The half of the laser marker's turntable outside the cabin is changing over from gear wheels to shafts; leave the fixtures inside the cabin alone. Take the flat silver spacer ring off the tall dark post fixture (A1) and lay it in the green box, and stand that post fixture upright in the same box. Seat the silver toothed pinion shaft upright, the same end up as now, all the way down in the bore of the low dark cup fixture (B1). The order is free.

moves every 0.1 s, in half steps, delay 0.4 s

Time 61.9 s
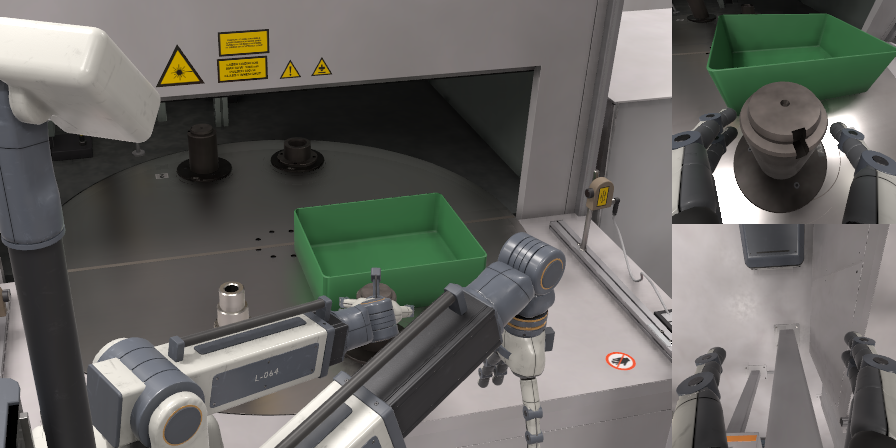C530 R564713494500600500475500597126t500425646i512574647m488574647e546660479 L522753612505550586600500494103t500561646i512441647m488440647e501717543

Lt500496500i500506500m500505500
Li500506500m500505500
Lt500497500i500506500m500505500
Lt500497500i500506500m500505500
Lt500497500i500506500m500505500
Lt500497500i500506500m500505500
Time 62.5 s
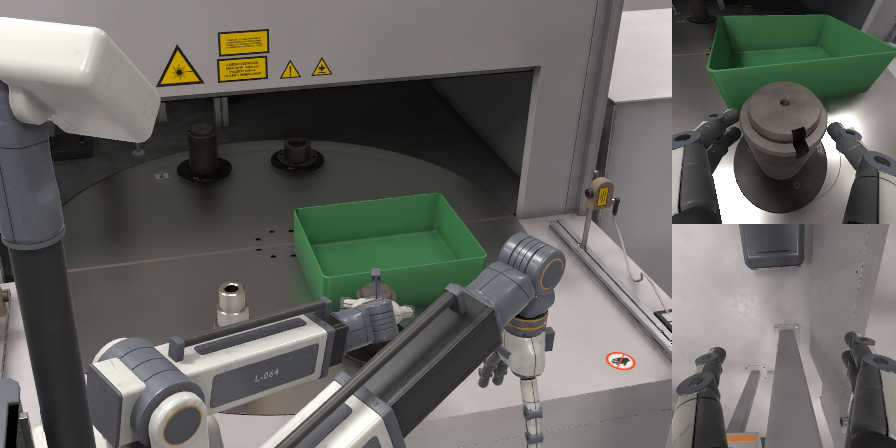C530 R564713494500600500475500597126t500425646i512574647m488574647e546660479 L522753612505550586600500494095t500557646i512446646m488444647e501717543

Lt500496500i500501500m500505500
Lt500496500m500505500
Lt500496500m500505500
Lt500496500m500501500
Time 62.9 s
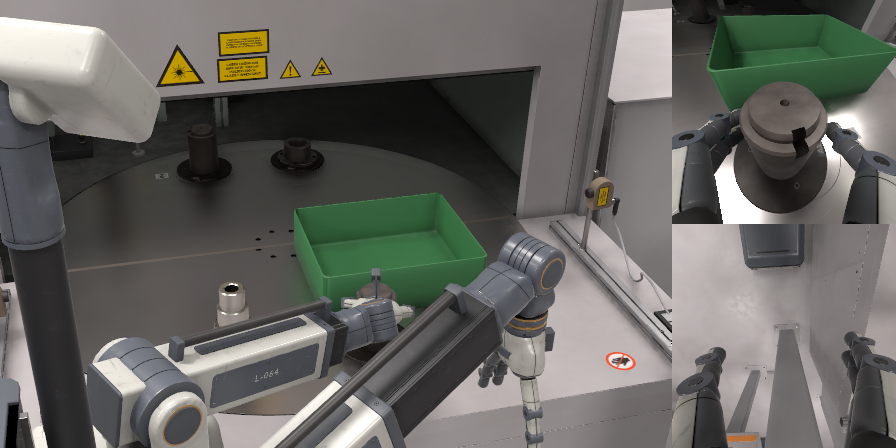C530 R564713494500600500475500597126t500425646i512574647m488574647e546660479 L522753612505550586600500494085t500554645i512453646m488450647e501717543

Lt500496500m500499500
Lt500496500m500499500
Lt500496500m500501500
Lt500501500m500501500
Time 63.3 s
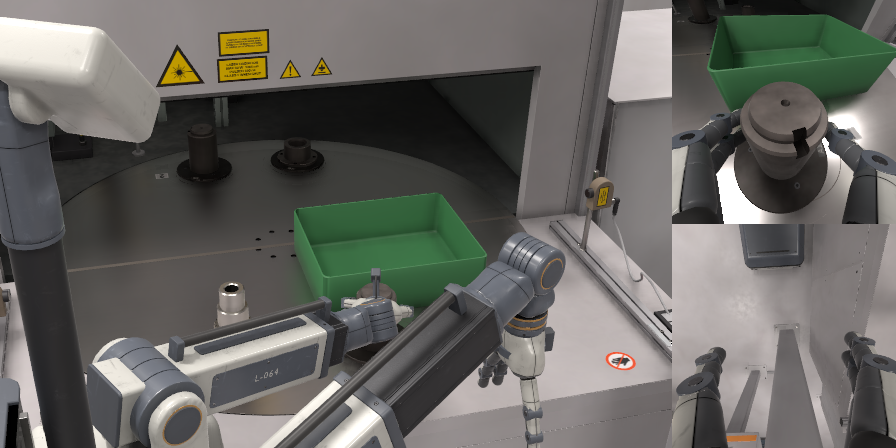C530 R564713494500600500475500597126t500425646i512574647m488574647e546660479 L522753612505550586600500494079t500549645i512454646m488454647e501717543

Lt500493500i500508500m500508500
Lt500481498i500518499m500517499
Lt500469494i500526497m500525497
hold
Lt500468493i500526496m500526496
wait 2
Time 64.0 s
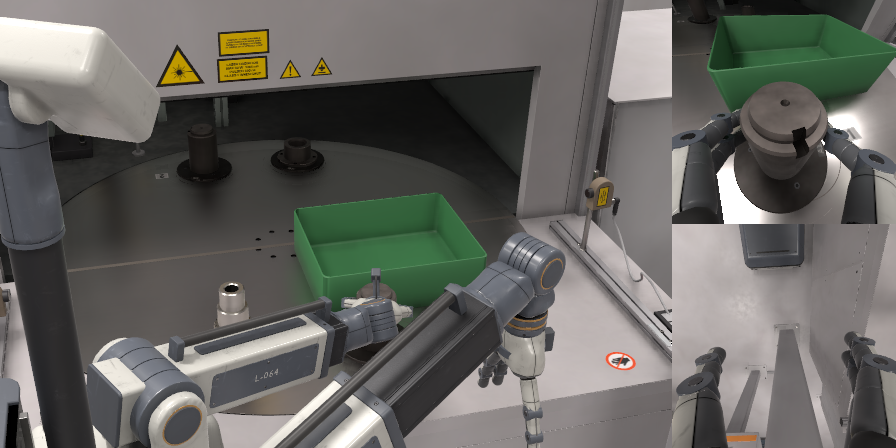C530 R564713494500600500475500597126t500425646i512574647m488574647e546660479 L522753612505550586600500494073t500545646i512455646m488455647e501717543

L498494498
L498490498
L498486498
L498482498
L498478498
L499474496
L497474493
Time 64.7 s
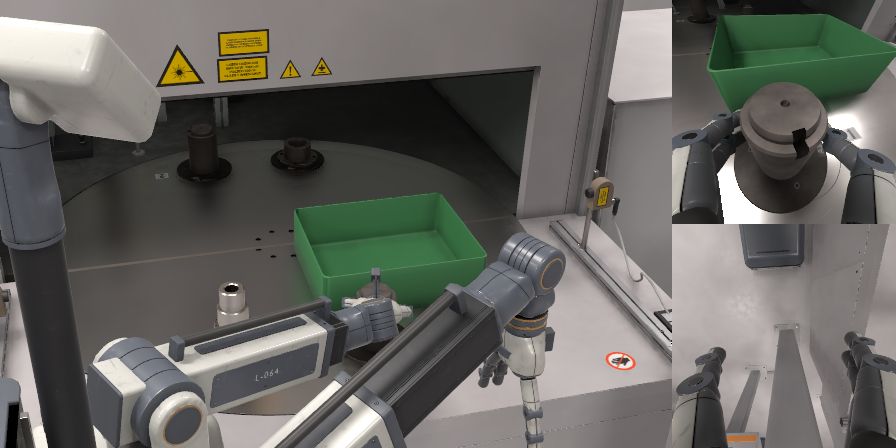C530 R564713494500600500475500597126t500425646i512574647m488574647e546660479 L522753612505550586600500494071t500544645i512456646m488455647e501717543

L498478491
L498474491
L500478492
hold
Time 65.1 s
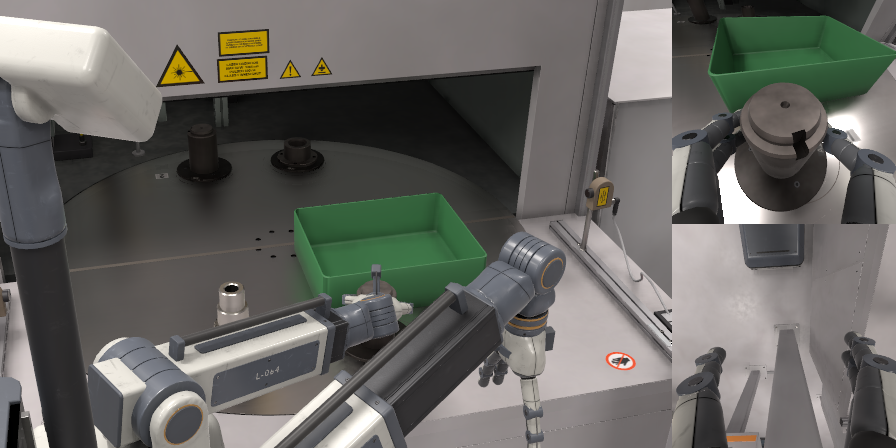C530 R564713494500600500475500597126t500425646i512574647m488574647e546660479 L522751613505551586600500495071t500544645i512456646m488455647e501716543

hold
hold
hold
L497486493
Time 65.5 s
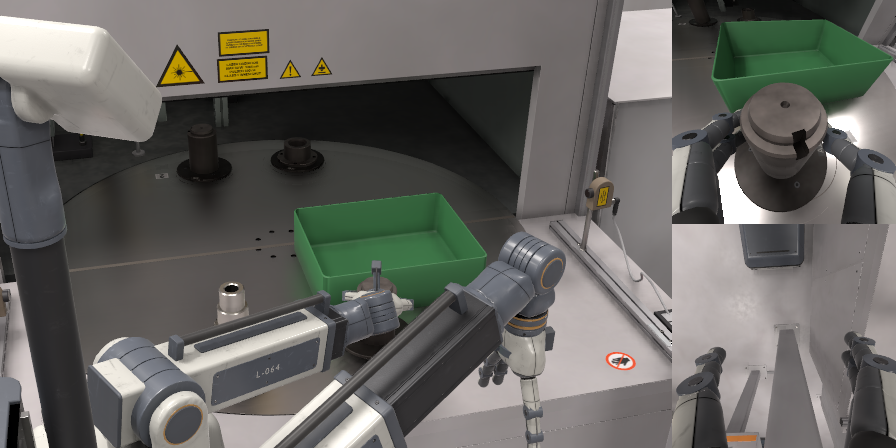C530 R564713494500600500475500597126t500425646i512574647m488574647e546660479 L523749612505550586600500494071t500544645i512456646m488455647e501714543

L495486493
hold
hold
hold
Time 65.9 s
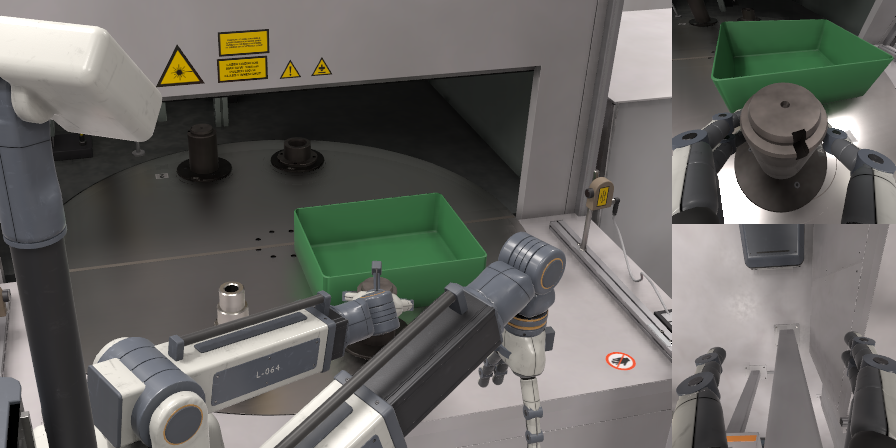C530 R564713494500600500475500597126t500425646i512574647m488574647e546660479 L523749612505550586600500494071t500544645i512456646m488455647e501714543

L499484494
L499480494
L497476493
L497472493
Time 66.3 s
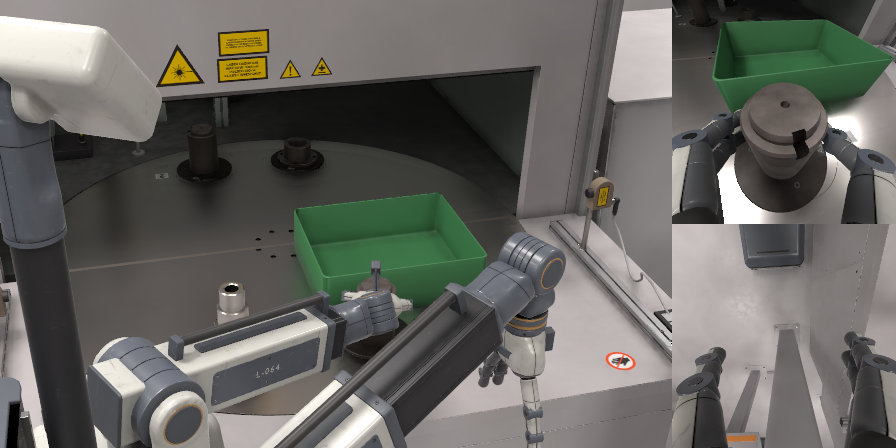C530 R564713494500600500475500597126t500425646i512574647m488574647e546660479 L522749612505550586600500494071t500544645i512456646m488456647e500714543

L497470495
L497468495
L497466493
L497464493
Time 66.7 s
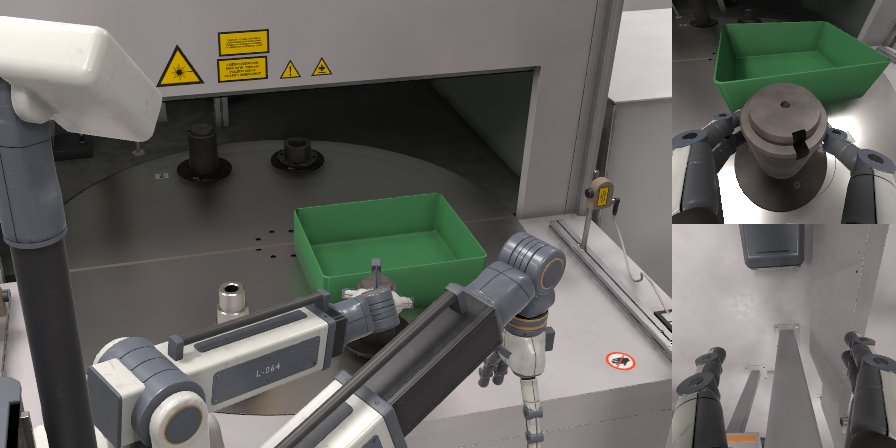C530 R564713494500600500475500597126t500425646i512574647m488574647e546660479 L522748612505550586600500494071t500544645i512456646m488456647e500713543

L499458494
L497456493
L497454493
L497452493
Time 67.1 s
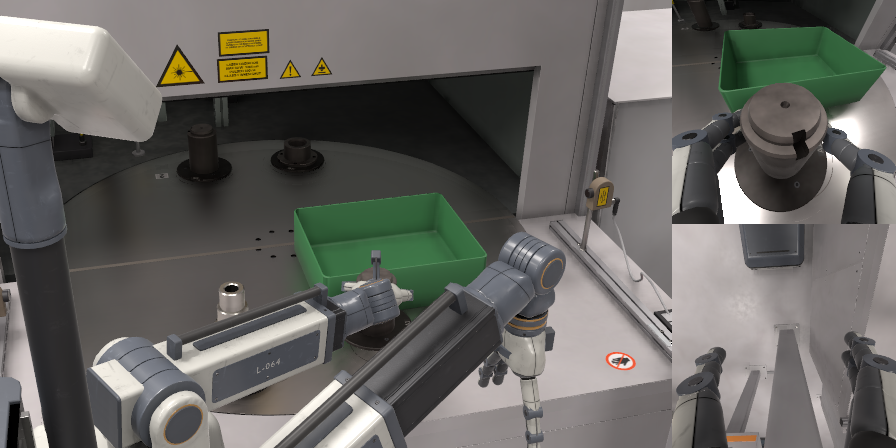C530 R564713494500600500475500597126t500425646i512574647m488574647e546660479 L522743612505550586600500494071t500544645i512456646m488456647e500709543

L497448495
L499446496
L499444496
L499442494
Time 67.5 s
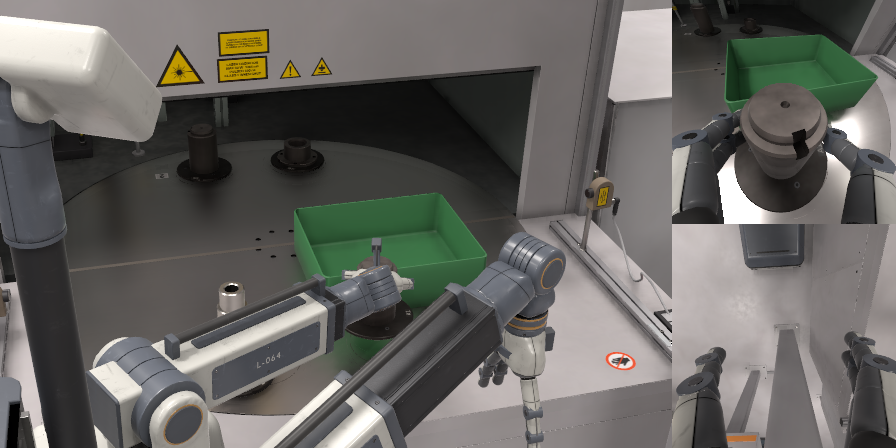C530 R564713494500600500475500597126t500425646i512574647m488574647e546660479 L522736612505551586600500494071t500544645i512456646m488456647e500704542

L498442498
L499444506502502500500
L502452519
L507462528502504498500
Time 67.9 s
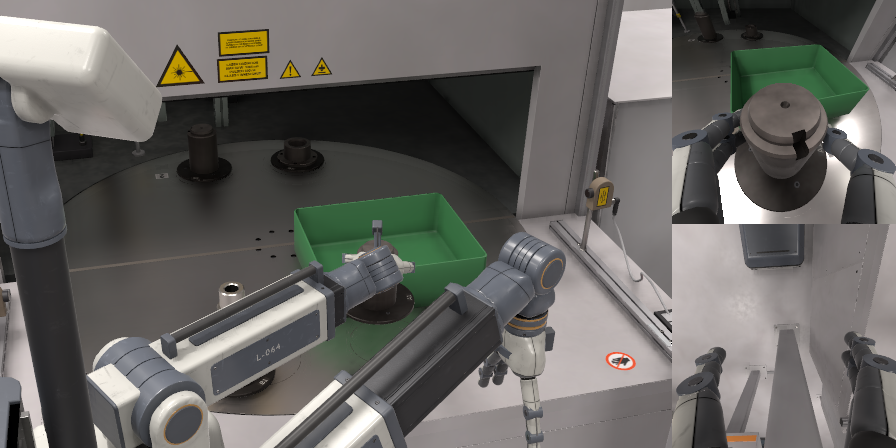C530 R564713494500600500475500597126t500425646i512574647m488574647e546660479 L522727612505551586600500494071t500544645i512456646m488456647e500698543

L509472535
L509480536500504500500
L509486536500504500500
L507486538502504500500
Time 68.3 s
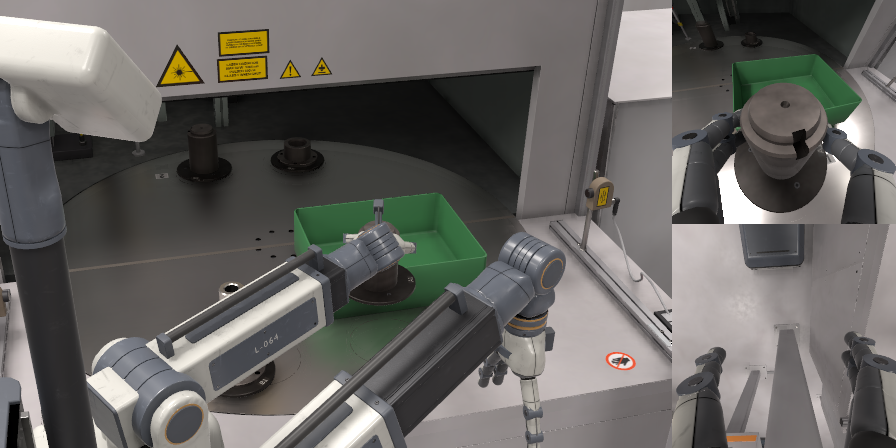C530 R564713494500600500475500597126t500425646i512574647m488574647e546660479 L523718616506550586600500493071t500544645i512456646m488455647e501691545

L507488538502504498500
L507488538502504498500
L507488538502504500500
L507486536502504500500
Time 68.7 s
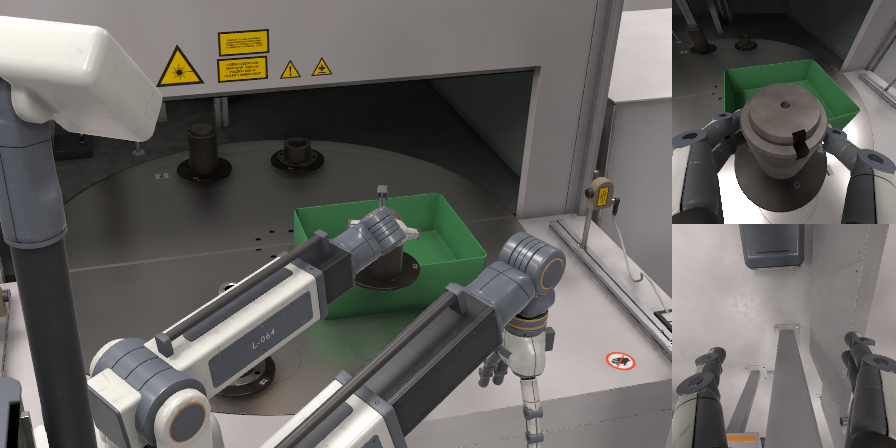C530 R564713494500600500475500597126t500425646i512574647m488574647e546660479 L525717624508551586600500491071t500544645i512456646m488456647e502689553

L507484536500504500500
L507484536500504498500
L507484536502504498500
L507488536502504500500
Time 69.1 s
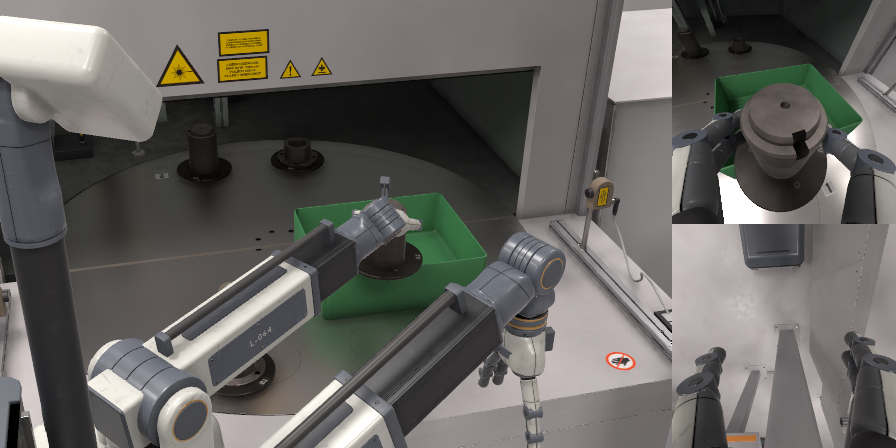C530 R564713494500600500475500597126t500425646i512574647m488574647e546660478 L528717635511550586599500488071t500544645i512456646m488456647e504689562

L509488535502504500500
L509488535500504498500
L507486536500504498500
L507486538502504500500
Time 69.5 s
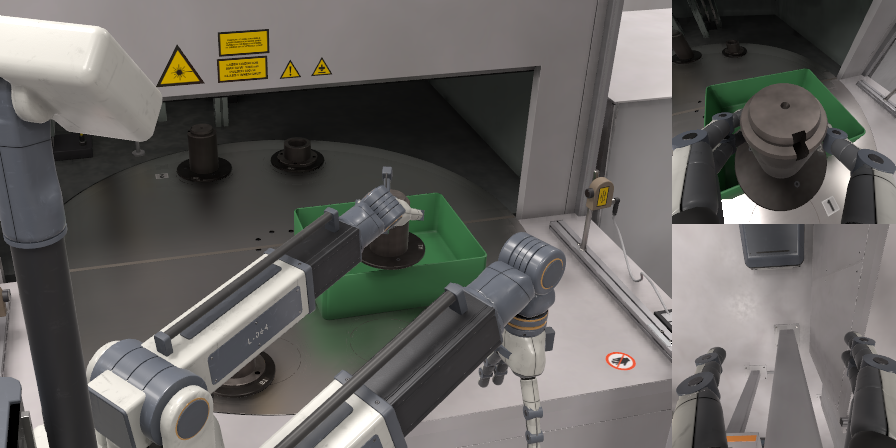C530 R564713494500600500475500597126t500425646i512574647m488574647e546660478 L530717645513550585599500485071t500544645i512456646m488456647e505688571

L509486536502504500500
L509488536502504500500
L509486536502504498500
L507484536502504500500
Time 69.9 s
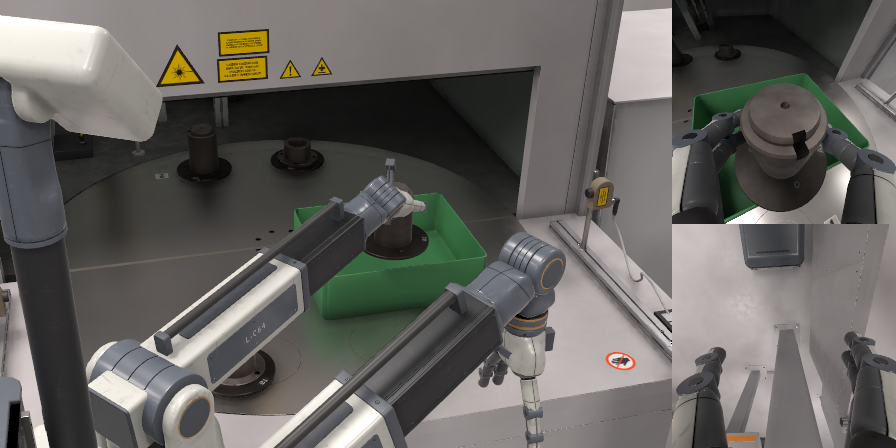C530 R564713494500600500475500597126t500425646i512574647m488574647e546660478 L532718654516551585598500482071t500544645i512456646m488456647e507689580

L507482536500504500500
L507482536500504498500
L507486536502504498500
L507490536502504500500
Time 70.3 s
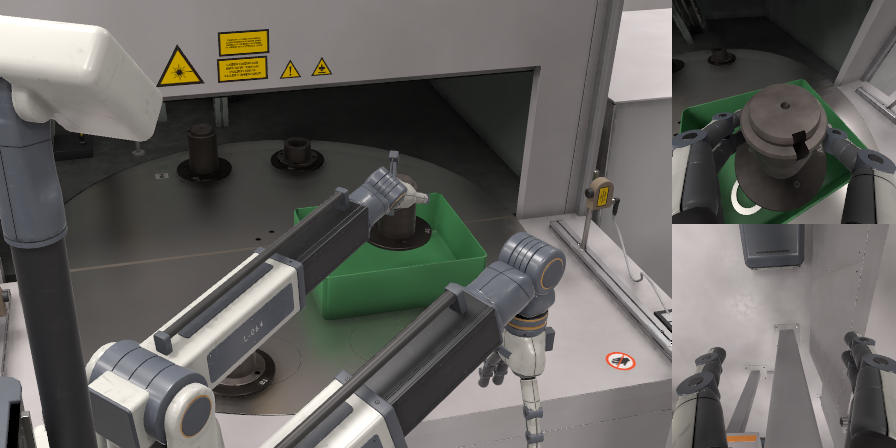C530 R564713494500600500475500597126t500425646i512574647m488574647e546660478 L535718664518550585598500479071t500544645i512456646m488456647e509689590

L507496536502504500500
L506502532502504498500
L504510519
L502516509500502500500
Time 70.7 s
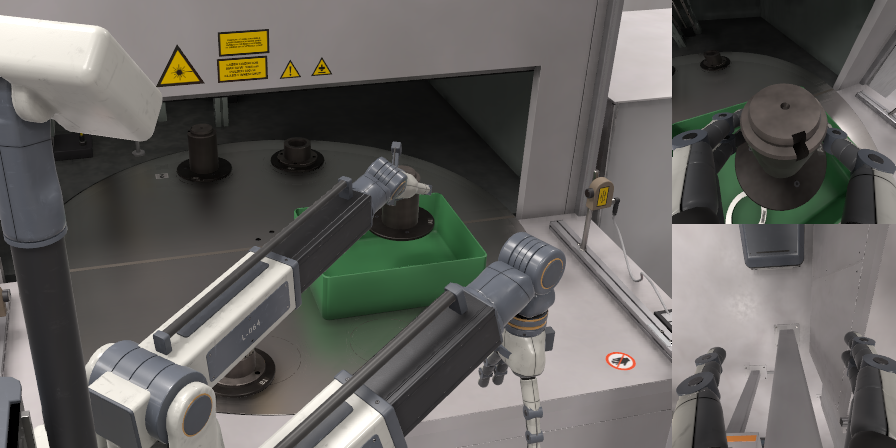C530 R564713494500600500475500597126t500425646i512574647m488574647e546660478 L537718672520550584597500477071t500544645i512456646m488456647e510688599

L500520500
L497522495
L495520493502500498500
L495518493
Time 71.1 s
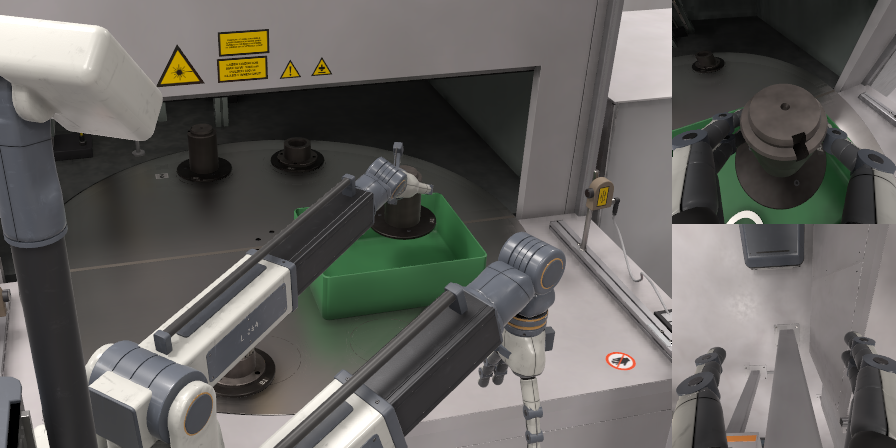C530 R564713494500600500475500597126t500425646i512574647m488574647e546660478 L539722681522550583597500474071t500544645i512456646m488456647e511692607

L497516493
L499516494
L499516494
L497512493
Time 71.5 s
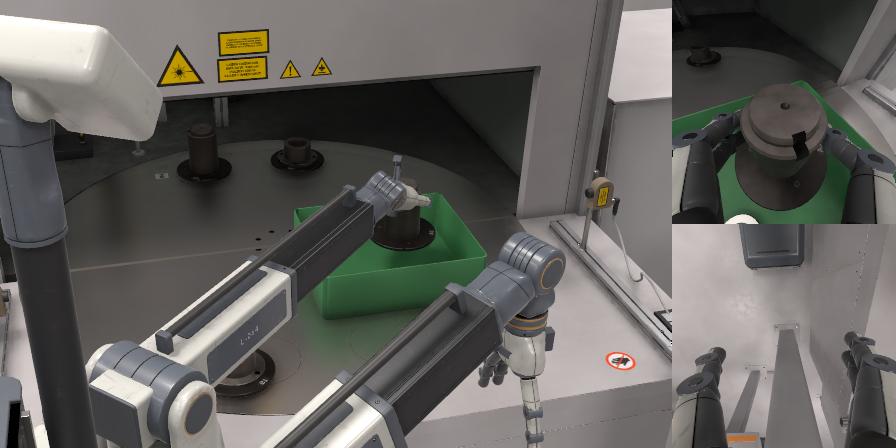C530 R564713494500600500475500597126t500425646i512574647m488574647e546660478 L539730681523550583597500474071t500544645i512456646m488456647e511698608

L497508493
L495508493
L495506493
L497504493
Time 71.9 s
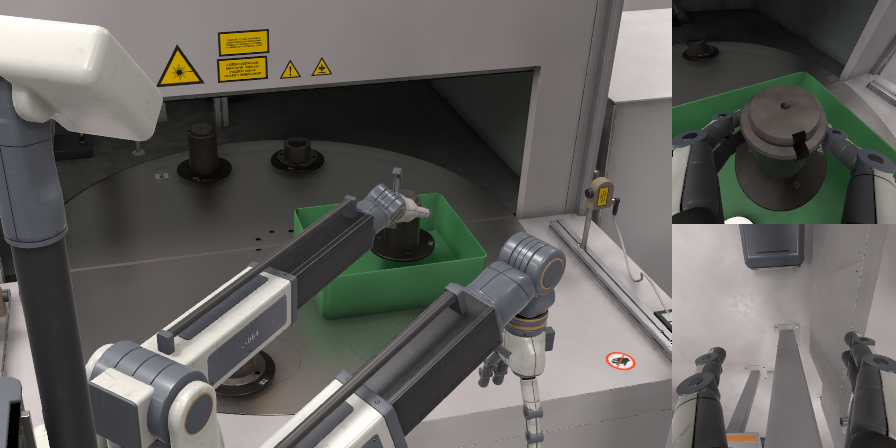C530 R564713494500600500475500597126t500425646i512574647m488574647e546660478 L539737681523550583597500474071t500544645i512456646m488456647e512704608

L497504493
L498504491
L497502493
L497500493
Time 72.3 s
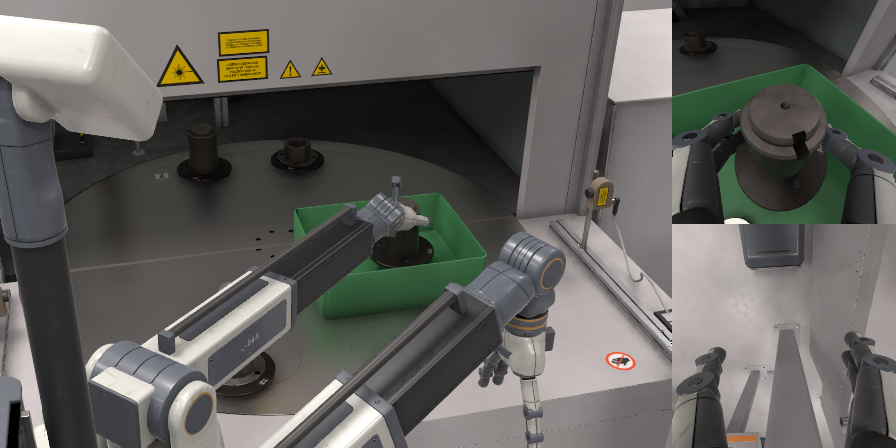C530 R564713494500600500475500597126t500425646i512574647m488574647e546660478 L539742681523550583597500474071t500544645i512456646m488456647e511708608

L497498495
L497496493
L497494493
L497494493
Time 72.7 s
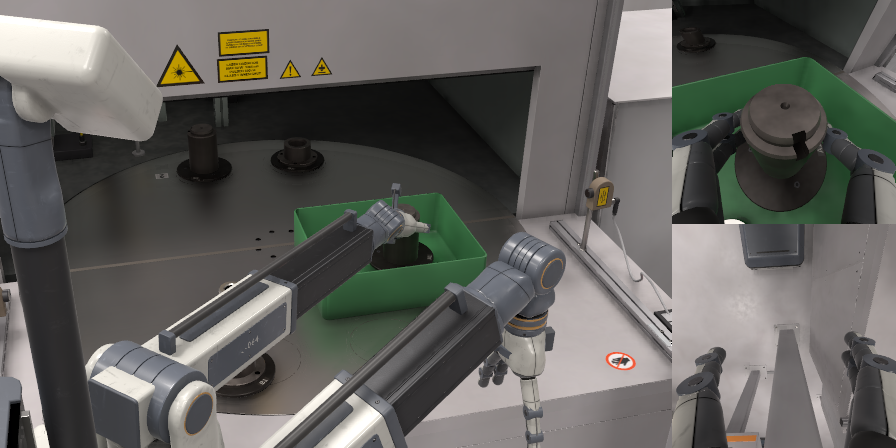C530 R564713494500600500475500597126t500425646i512574647m488574647e546660478 L539746681523550583596500474071t500544645i512456646m488456647e511712608

L497490493
hold
hold
hold
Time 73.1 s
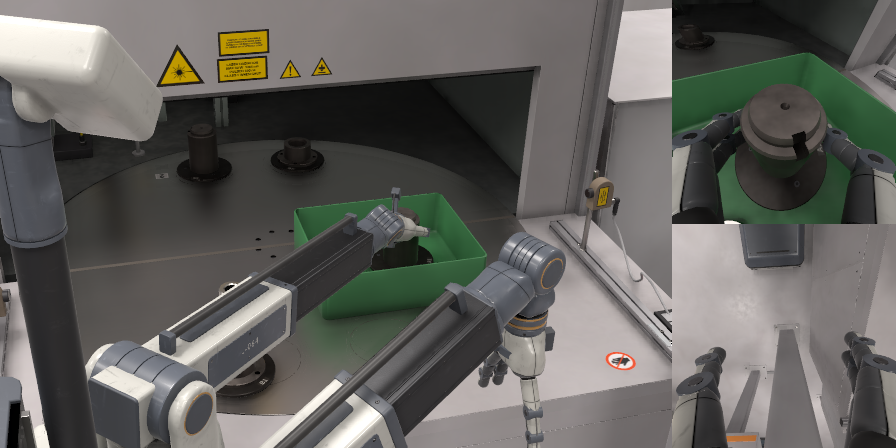C530 R564713494500600500475500597126t500425646i512574647m488574647e546660478 L539748681523550583596500474071t500544645i512456646m488456647e511714608

hold
L497484493
L497482493
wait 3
L497488493
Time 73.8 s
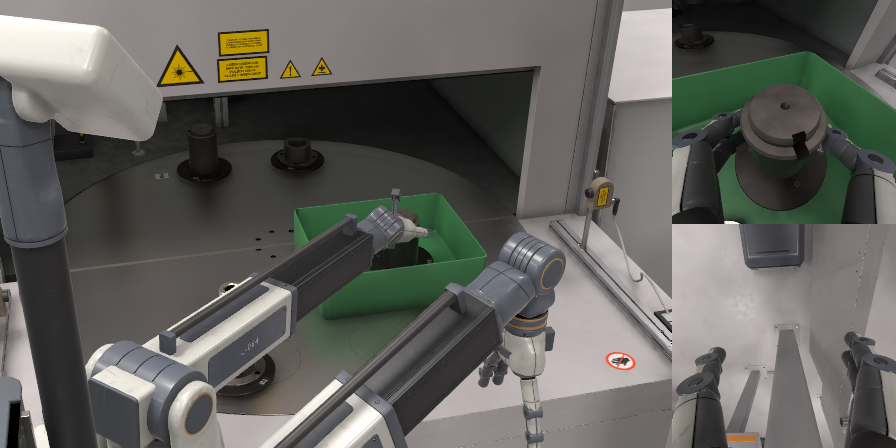C530 R564713494500600500475500597126t500425646i512574647m488574647e546660478 L539749681523550583596500474071t500544645i512456646m488456647e511714608

L498490491500500500500
L497492493
L497492493498500500500
L497494493
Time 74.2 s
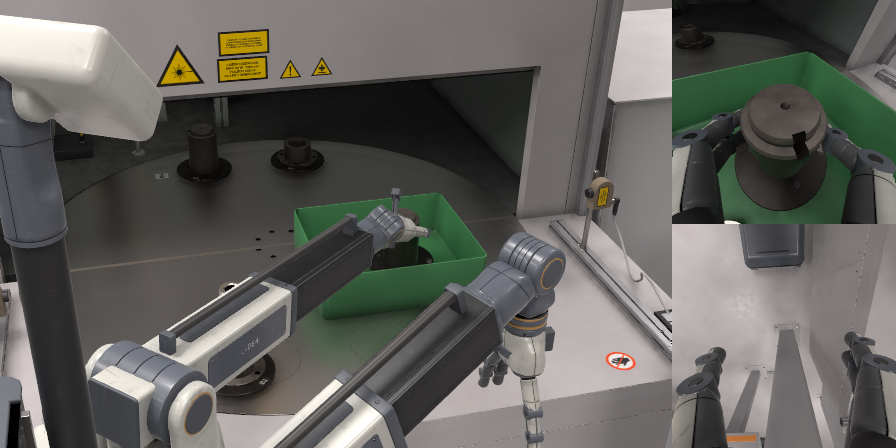C530 R564713494500600500475500597126t500425646i512574647m488574647e546660478 L539748681523550583596500474071t500544645i512456646m488456647e511714608

L497492493
L497492493500500502500
L497492493498500502500
L497492493
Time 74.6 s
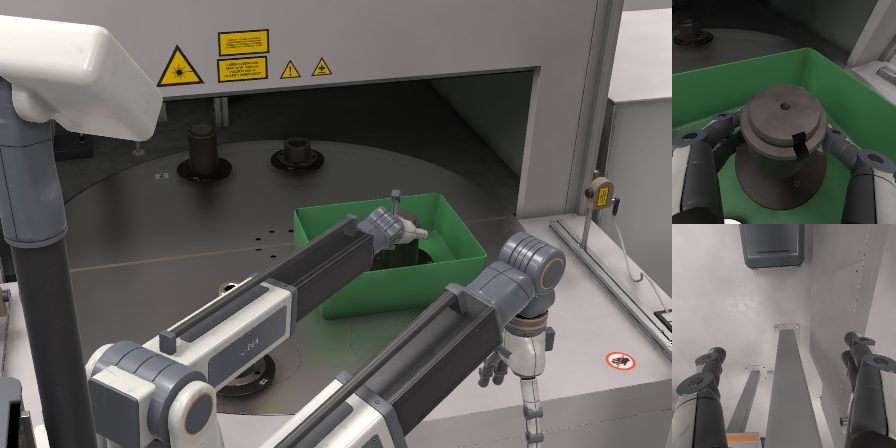C530 R564713494500600500475500597126t500425646i512574647m488574647e546660478 L539750681523552583596500474071t500544645i512456646m488456647e512715609

hold
L497492495
hold
hold
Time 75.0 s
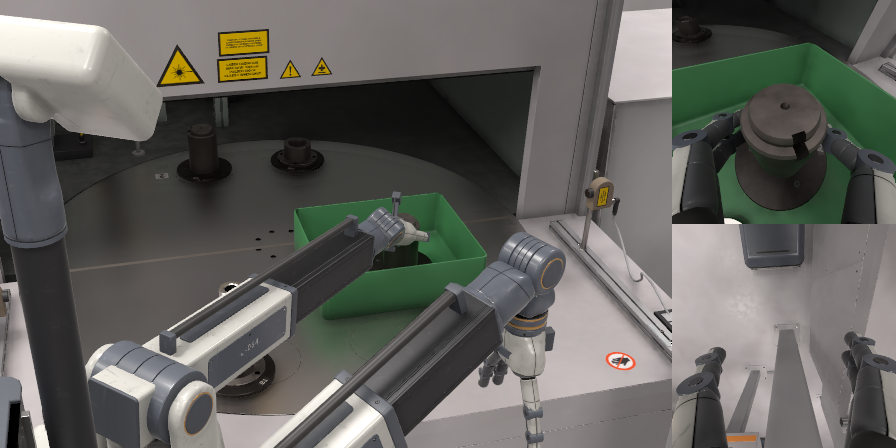C530 R564713494500600500475500597126t500425646i512574647m488574647e546660478 L539751681522553582596500474071t500544645i512456646m488456647e512715609

L497494493
L497502495t500476496i500520498m500520498
Lt500492500i500507500m500507500
L497502495498500500500t500501500i500499500m500499500
Lt500502500i500498500m500498500
Lt500503500i500497500m500497500
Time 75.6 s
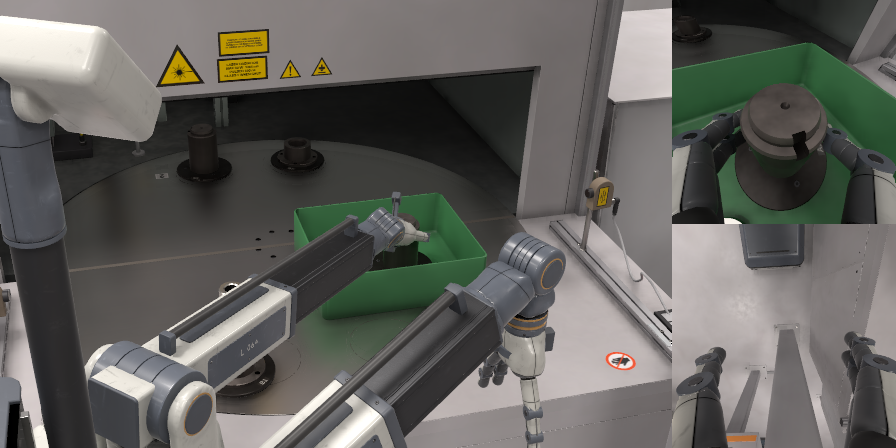C530 R564713494500600500475500597126t500425646i512574647m488574647e546660478 L539751681522553582596500474071t500544645i512456646m488456647e512716609

L498500498t500503500i500496500m500496500
Lt500513500i500488500m500488500
Lt500521500i500481500m500481500
Lt500518500i500482500m500483500
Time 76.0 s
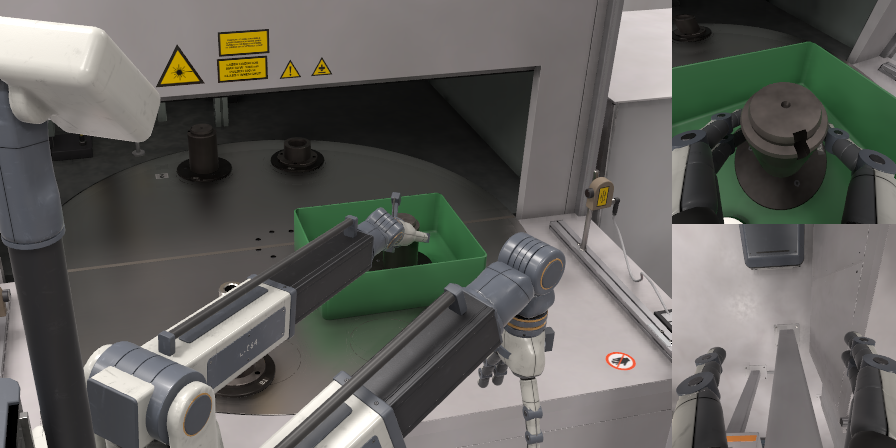C530 R564713494500600500475500597126t500425646i512574647m488574647e546660479 L539752681523553582596500474076t500546646i512454647m488453647e512716610

hold
Lt500504500
Li500499500
Lt500501500
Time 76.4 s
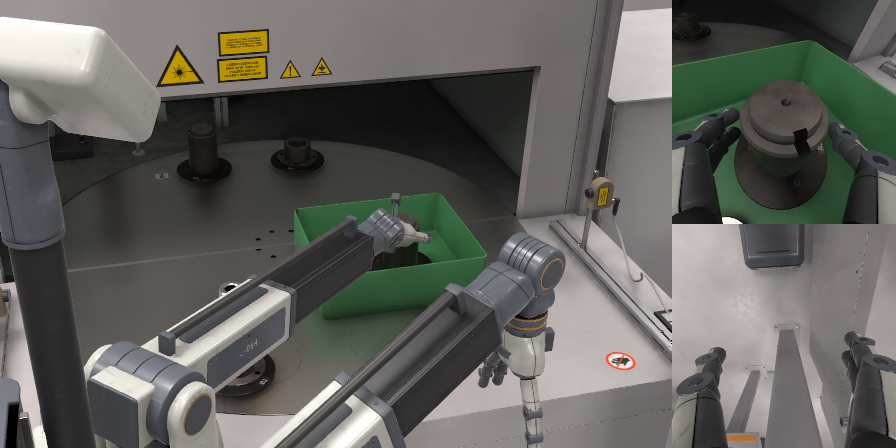C530 R564713494500600500475500597126t500425646i512574647m488574647e546660479 L539752681522553582596500474105t500562646i512440647m488439647e512716610

hold
hold
hold
hold
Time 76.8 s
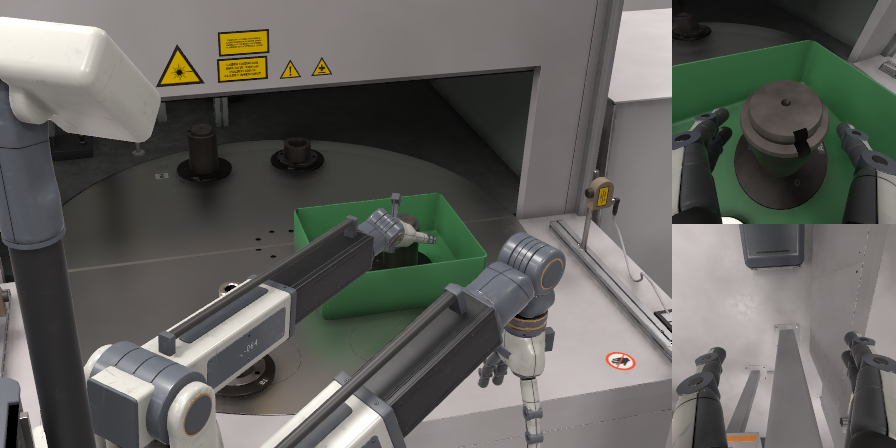C530 R564713494500600500475500597126t500425646i512574647m488574647e546660479 L539752681522553582596500474119t500568646i512432647m488433647e512716610

L498496498
L498498498
hold
L500498500
hold
L498496498
Lm500499500
L497488495
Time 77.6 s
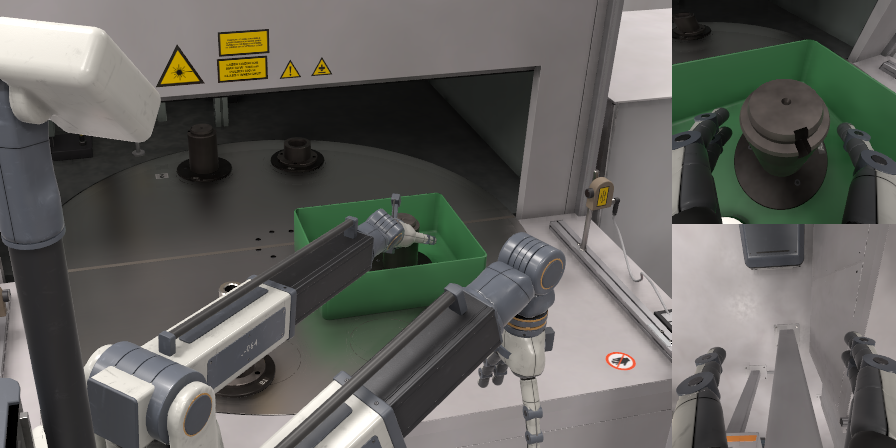C530 R564713494500600500475500597126t500425646i512574647m488574647e546660479 L539752681522553582596500474119t500569646i512432647m488433647e512717610

L497478493t500501500i500498500m500498500
L498468491
L496460489498500502500t500503500i500497500m500497500
L495450487m500498500
L493442484t500504500i500497500m500497500
